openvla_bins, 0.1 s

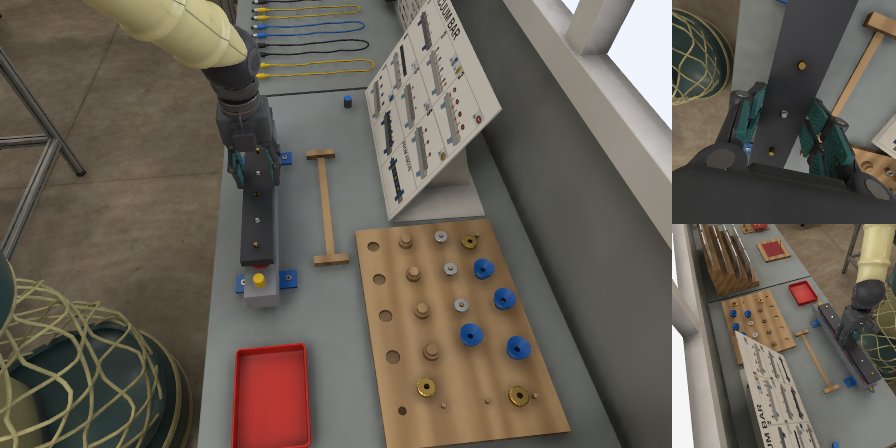R -144 -97 796, 3 60 80, 99 -9 3, 52. Camera 668, -3 -60 -80

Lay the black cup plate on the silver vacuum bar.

128 129 130 128 128 128 95
